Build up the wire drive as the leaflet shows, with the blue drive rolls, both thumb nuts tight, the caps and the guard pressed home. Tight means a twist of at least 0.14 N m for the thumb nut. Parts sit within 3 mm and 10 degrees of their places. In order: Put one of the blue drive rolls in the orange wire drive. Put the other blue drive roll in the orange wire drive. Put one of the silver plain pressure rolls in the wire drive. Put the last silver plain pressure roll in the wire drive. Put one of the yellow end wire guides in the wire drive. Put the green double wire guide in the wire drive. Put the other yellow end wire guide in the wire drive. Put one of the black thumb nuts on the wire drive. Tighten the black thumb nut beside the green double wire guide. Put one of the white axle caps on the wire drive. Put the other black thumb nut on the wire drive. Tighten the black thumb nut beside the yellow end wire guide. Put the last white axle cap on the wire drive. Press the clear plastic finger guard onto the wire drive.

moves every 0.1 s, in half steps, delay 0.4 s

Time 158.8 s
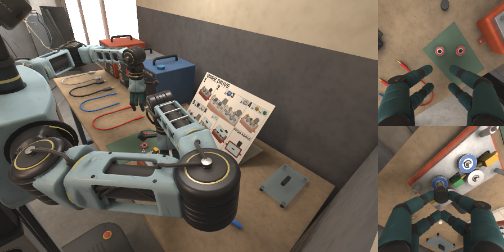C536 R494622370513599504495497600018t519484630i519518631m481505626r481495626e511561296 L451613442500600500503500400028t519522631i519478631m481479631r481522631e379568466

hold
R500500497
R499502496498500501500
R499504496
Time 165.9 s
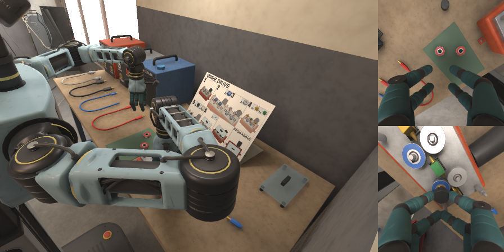C536 R490627365502599488600498506018t519483630i519518631m481505626r481495626e512563300 L451613442500600500503500400028t519522631i519478631m481479631r481522631e379568466

R498504497499516498500
R496504498500528500500
R496504498500538500500
R493504497500544500500
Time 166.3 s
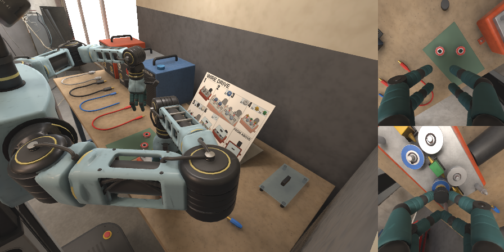C536 R490627365502599488600498504018t519483630i519518631m481505626r481495626e512563300 L451613442500600500503500400028t519522631i519478631m481479631r481522631e379568466

R493504497500548500500
R494504499499550498500
R494502499499550498500
R494502499499550498500e500496500
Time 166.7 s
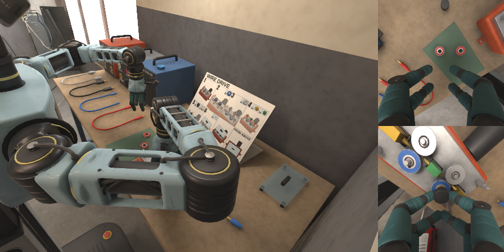C536 R489627365500599488599498486018t519483630i519518631m481505626r481495626e512563300 L451613442500600500503500400028t519522631i519478631m481479631r481522631e379568466

R494502499500550500500
R494502499500550500500
R496504501500550500500
R496502501498550501500
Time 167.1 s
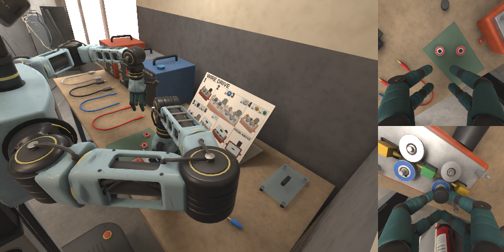C536 R488627365497599488592498461018t519483630i519517630m481505626r481495626e512563300 L451613442500600500503500400028t519522631i519478631m481479631r481522631e379568466

R496502501498550501500
R497504502498550501500
R497504502499550498500
R498504501499550498500
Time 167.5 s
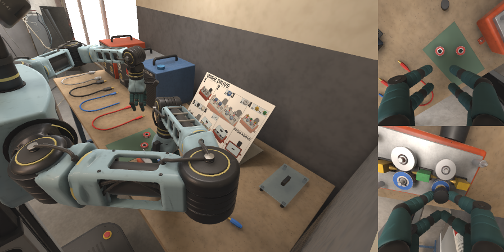C536 R487627366494599489578498437018t518483631i519517630m481505626r481495626e512563299 L451613442500600500503500400028t519522631i519478631m481479631r481522631e379568466

R498504501500550500500
R498502501500550500500
R498502501500550500500e498496494
R498502501498550501500
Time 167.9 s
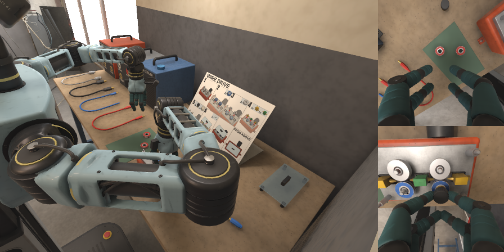C536 R486627367491599491558498419018t518483631i519517630m481505626r481495626e512564299 L451613442500600500503500400028t519522631i519478631m481479631r481522631e379568466

R498502501498550501500
R497502502498550501500
R497502502500550500500
R498502504500548500500
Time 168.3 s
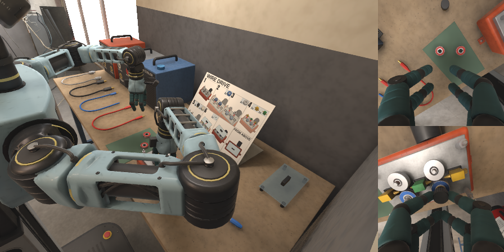C536 R485627367489599494534498406018t518483631i519517630m481505626r481495626e512563298 L451613442500600500503500400028t519522631i519478631m481479631r481522631e379568466

R500502503500548500500
R500502503498550501500
R500502503498550501500
R501502504498550501500
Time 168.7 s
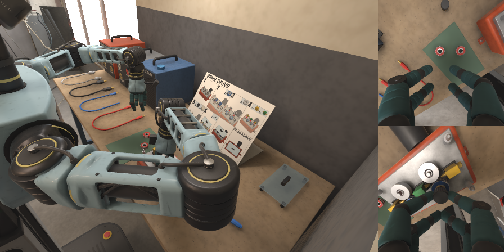C536 R485627369488599497508498400018t518483631i519517630m481505626r481495626e512563297 L451613442500600500503500400028t519522631i519478631m481479631r481522631e379568466

R501502504500550500500
R502502503500550500500e499496498
R502502503500550500500
R502504503498550501500
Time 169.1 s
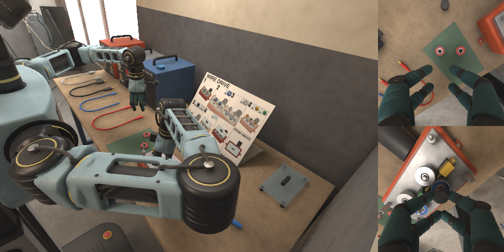C536 R485627370487599500481498402018t518483631i519517630m481505626r481495626e512564296 L451613442500600500503500400028t519522631i519478631m481479631r481522631e379568466

R502504503498550501500
R505504504500550500500
R505502504500550500500
R505502504500548500500
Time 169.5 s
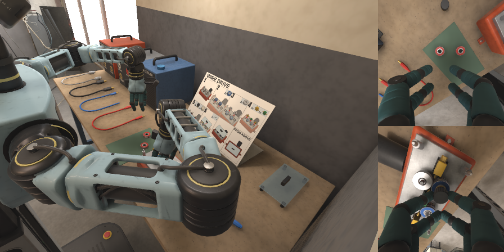C536 R485627371488599504455498410018t518483631i519517630m481505626r481495626e511563295 L451613442500600500503500400028t519522631i519478631m481479631r481522631e379568466

R507502503500548500500
R506502501500548500500
R506502501501550502500
R507502500501550502500
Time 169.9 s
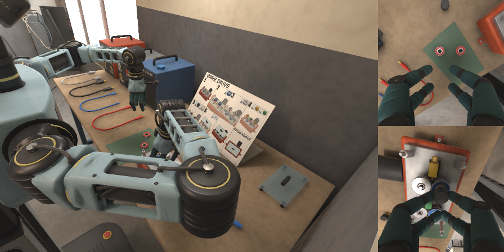C536 R486627372490599507433498426018t518483631i519517630m481505626r481495626e511563295 L451613442500600500503500400028t519522631i519478631m481479631r481522631e379568466

R507502500500550500500e499494498
R507502500500550500500
R507502500500548500500
R506502498500548500500
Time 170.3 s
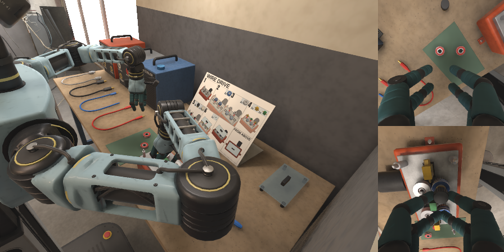C536 R487627373492599510416498446018t518483631i519517630m481505626r481495626e511564294 L451613442500600500503500400028t519522631i519478631m481479631r481522631e379568466

R506502498500550500500
R506502495501550502500
R506502495501550502500
R506502495501548502500
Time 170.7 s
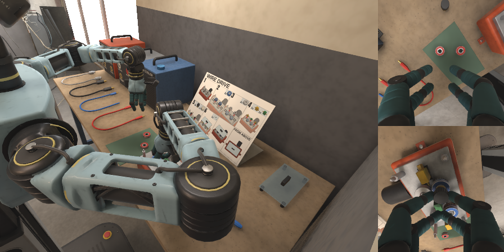C536 R488627373495599511404498471018t518483631i519517630m481505626r481495626e511563293 L451613442500600500503500400028t519522631i519478631m481479631r481522631e379568466

R506502495500548500500
R508502494500548500500
R508502494500550500500
R508502494500550500500e500494503
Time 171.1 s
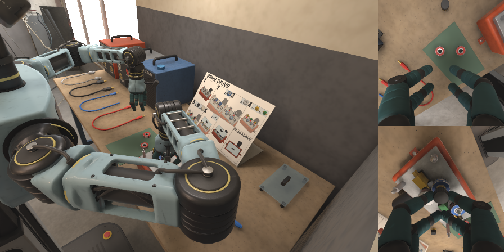C536 R489627374498599513400498498018t518483631i519517630m481505626r481495626e511563293 L451613442500600500503500400028t519522631i519478631m481479631r481522631e379568466

R508502494500550500500
R507502493500548500500
R507502493500548500500
R507502493500548500500
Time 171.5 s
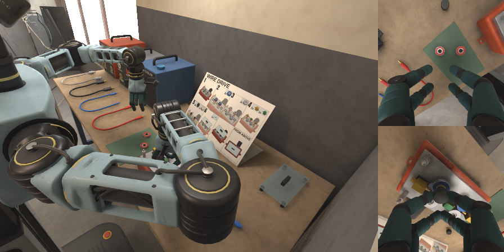C536 R490627374501599513403498524018t518483631i519517630m481505626r481495626e511563293 L451613442500600500503500400028t519522631i519478631m481479631r481522631e379568466

R505502494500548500500
R505502494500542500500
R504502495500534500500
hold
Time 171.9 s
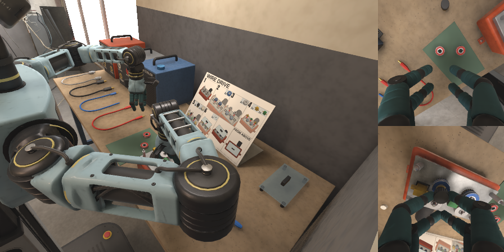C536 R491627373504599512413498549018t518483631i519517630m481505626r481495626e511562293 L451613442500600500503500400028t519522631i519478631m481479631r481522631e379568466

R502502496
hold
hold
hold
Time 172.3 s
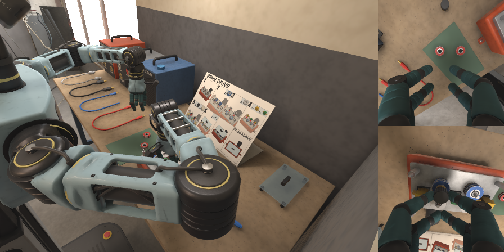C536 R492627373507599510425498566018t518483631i519517630m481505626r481495626e511562294 L451613442500600500502500400028t519522631i519478631m481479631r481522631e379568466

R500500497t500513495i499478489m500488493r500512493
R500498497t499500500i500499500m500499500r500499500
R500496497t500498500i500502500m500502500r500498500
R500492500503498500500t500496500i500503500m500504500r500496500
R498490501501484502500t501492500i500507500m500511502r500490502
R495490504500466500500i500507499m500514503r500486503
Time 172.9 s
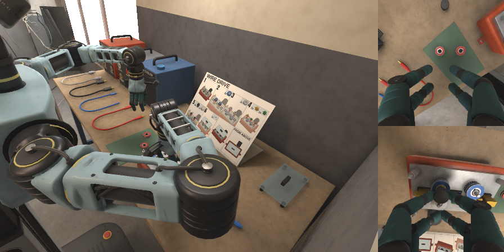C536 R492627373507599510426498567019t518483631i519518630m481505626r481495626e511562294 L451613442500600500503500400028t519522631i519478631m481479631r481522631e379568466

R491494504500442500500i500505500m500514504r500486504e499494498
R486498505500420500500i500501500m500510503r500490503
R485500503500406500500m500507502r500494502
R484500502500400500500r500496501
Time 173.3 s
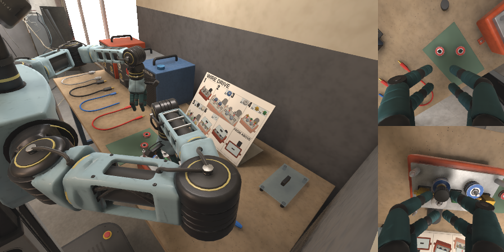C536 R492626373506599511423498564031t519477631i519524631m481512627r481488627e511562293 L451613442500600500502500400028t519522631i519478631m481479631r481522631e379568466

R484500499500398500500
R486498498502396499500
R485498496502396499500e501500502
R485498493500396500500
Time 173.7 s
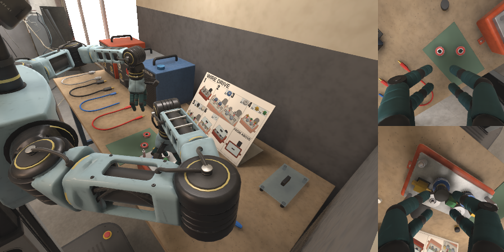C536 R490626374500599512402498518036t519474631i519526631m481524631r481476631e511562293 L451613442500600500503500400028t519522631i519478631m481479631r481522631e379568466

R484498492500396500500
R486498491500398500500
R486498491500398500500m500501500
R489498488500398500500e503498515
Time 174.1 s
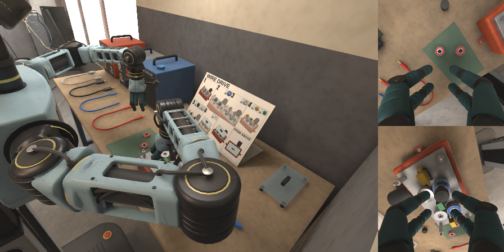C536 R488626373493599511408498461036t519474631i519526631m481525631r481474631e511563293 L451613442500600500503500400028t519522631i519478631m481479631r481522631e379568466

R491500487500396500500
R492500486500396500500
R494502485500396500500
R495500486500396500500
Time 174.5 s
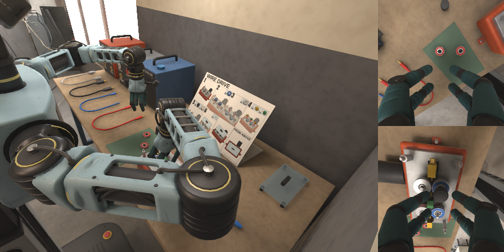C536 R486626372489599506438498422036t519474631i519526631m481526631r481474631e511563294 L451613442500600500503500400028t519522631i519478631m481479631r481522631e379568466

R497500485500398500500
R499500486500398500500e502496516
R502500486500398500500
R502500486500396500500
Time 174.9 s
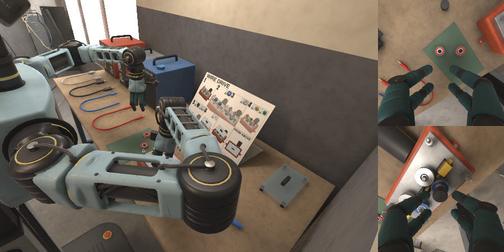C536 R485626369488599498498498400036t519474631i519526631m481526631r481474631e512563297 L451613442500600500503500400028t519522631i519478631m481479631r481522631e379567466

R505498486500396500500
R506500488500396500500
R510500490500396500500
R511500492500396500500e500496510
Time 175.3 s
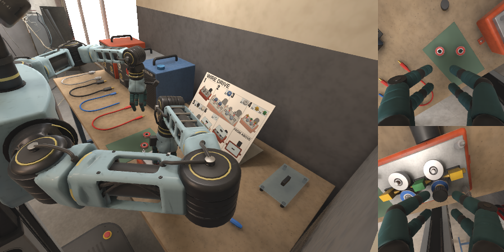C536 R486626367490599492547498412036t519474631i519526631m481526631r481474631e512563298 L451613442500600500503500400028t519522631i519478631m481479631r481522631e379568466

R513498493500398500500
R514498495500398500500
R513498498500398500500
R513500498500396500500
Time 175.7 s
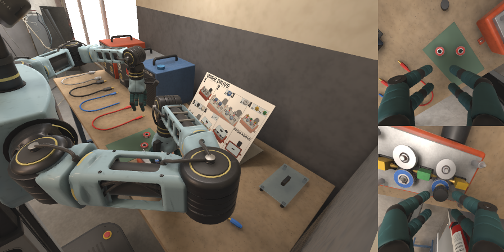C536 R488626365497599488591498459036t519474631i519526631m481526631r481474631e512563300 L451613442500600500503500400028t519522631i519478631m481479631r481522631e379568466

R513498501500396500500
R511498502499396498500e499494496
R512498503499398498500
R511498505500398500500
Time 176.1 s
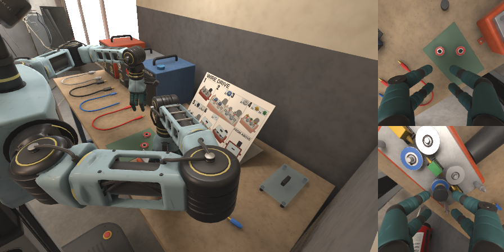C536 R490626365504599488599498515036t519474631i519526631m481526631r481474631e512563300 L451613442500600500503500400028t519522631i519478631m481479631r481522631e379568466

R507498507500398500500
R506498508500396500500
R505500511500396500500
R504502512500400500500e499498488
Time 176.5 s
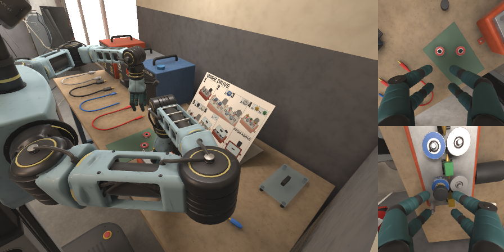C536 R493626366510599492575498566036t519474631i519526631m481526631r481474631e512562299 L451613442500600500503500400028t519522631i519478631m481479631r481522631e379568466

R501504512500414500500
R501504509500432500500
R499504506500456500500
hold
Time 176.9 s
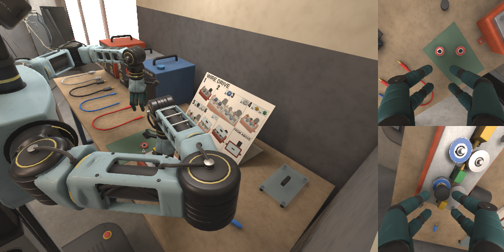C536 R494626368512599499526498596036t519474631i519526631m481526631r481474631e512563297 L451613442500600500503500400028t519522631i519478631m481479631r481522631e379568466

hold
hold
hold
hold
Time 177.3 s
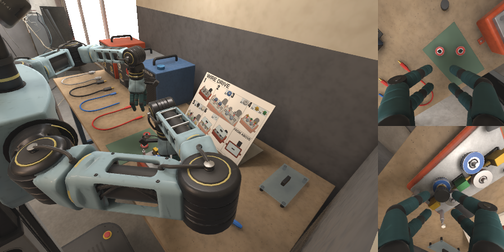C536 R494627369512599502497498600036t519474631i519526631m481526631r481474631e511563296 L451613442500600500503500400028t519522631i519478631m481479631r481522631e379568466

R499500498
hold
R500502500
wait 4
Rt500511500i500489500m500489500r500511500
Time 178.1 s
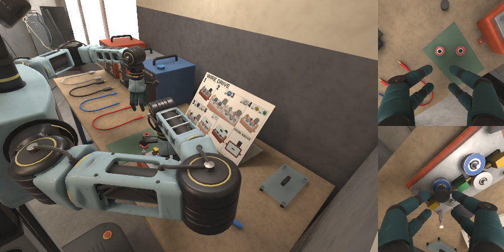C536 R494627369512599503495498600036t519474631i519526631m481526631r481474631e511563296 L451613442500600500503500400028t519522631i519478631m481479631r481522631e379568466

hold
Rt500511500i500489500m500488500r500511500
Rt500505498i500490497m500491497r500509497
Rt500515493i500475488m500479489r500521489
Rt500523487i500463478m500469480r500531480
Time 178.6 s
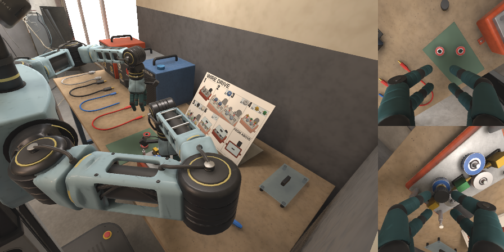C536 R494627370512599503495498600023t519481631i519520631m481520631r481481631e512563296 L451613442500600500503500400028t519522631i519478631m481479631r481522631e379568466

Ri500464478m500475483r500525483
Rt499526486i500461476m500476484r500524484
Rt499526487
hold
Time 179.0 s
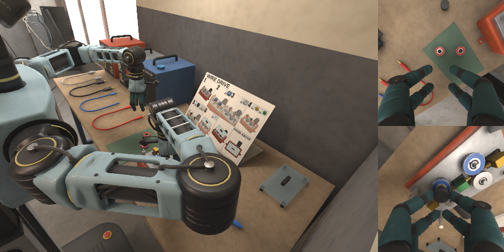C536 R494627370512599503495498600019t519483630i519518631m481506626r481494626e512563296 L451613442500600500503500400028t519522631i519478631m481479631r481522631e379568466

hold
R498498497499508498500
R498498497499518498500
R498498494500532500500
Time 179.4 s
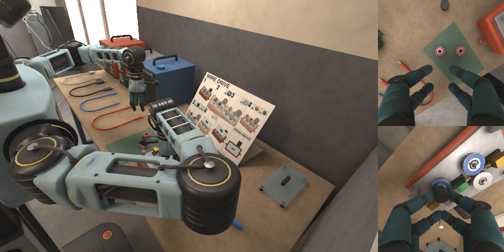C536 R494627370512599503495498600018t518484630i519518631m481505626r481495626e511563296 L451613442500600500503500400028t519522631i519478631m481479631r481522631e379568466

R499500491500544500500
R499500491500552500500
R496498491500554500500
R496498491500556500500
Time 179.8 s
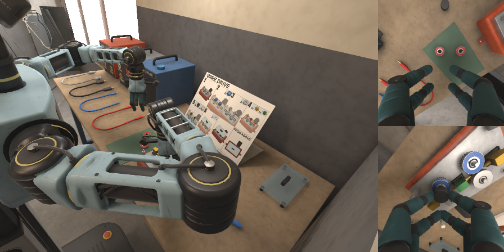C536 R494627369512599502504498600018t518484630i519518631m481505626r481495626e512563296 L451613442500600500503500400028t519522631i519478631m481479631r481522631e379568466

R496498491500556500500
R496500491500556500500e499494513
R494500492498556501500
R494498492498556501500
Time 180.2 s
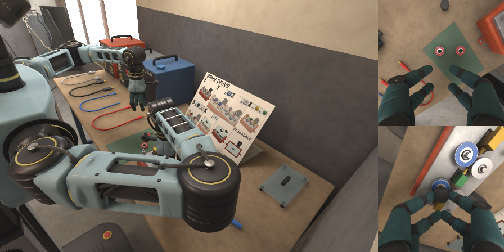C536 R494627368512599499529497596018t518484630i519518631m481505626r481495626e512563297 L451613442500600500503500400028t519522631i519478631m481479631r481522631e379568466

R495498494500556500500
R494498495500556500500
R494498495500556500500
R492498496500556500500
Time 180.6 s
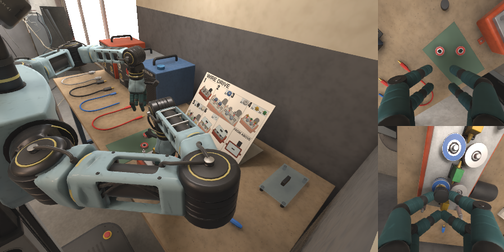C536 R493627367511599495560498580018t518484630i519518631m481505626r481495626e512563298 L451613442500600500503500400028t519522631i519478631m481479631r481522631e379568466

R492498496500556500500
R493498497500556500500
R492498499500556500500
R492498499500556500500
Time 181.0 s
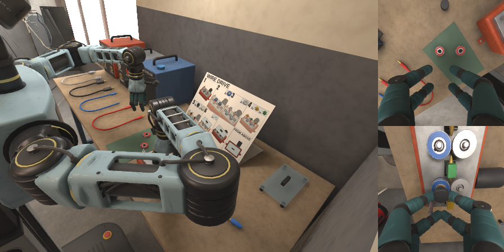C536 R492627366509599491582498557018t518483630i519517631m481505626r481495626e512563299 L451613442500600500503500400028t519522631i519478631m481479631r481522631e379568466

R492498499500556500500t501526487i499462476
R492498499500556500500i499462476e501496502
R492500499500556500500i499462476
R493500500500556500500i498462476
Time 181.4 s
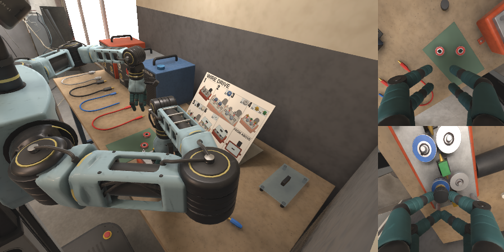C536 R491627365506599489596498529018t518483630i519517631m481505626r481495626e512564300 L451613442500600500503500400028t519522631i519478631m481479631r481522631e379568466

R493500500500556500500i498462476
R493498500501556502500i498462476
R493498500501556502500i498462476
R494498502500556500500i498462476
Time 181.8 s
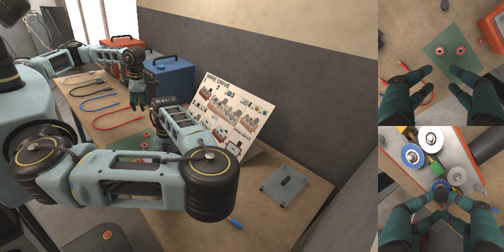C536 R490627365503599487600497502018t519483630i519517631m481505626r481495626e512563301 L451613442500600500503500400028t519522631i519478631m481479631r481522631e379568466

R494500502500556500500i498462476
R494498502500556500500i498462476
R494498502502556499500i498462476e499496496
R495498504502556499500i498462476
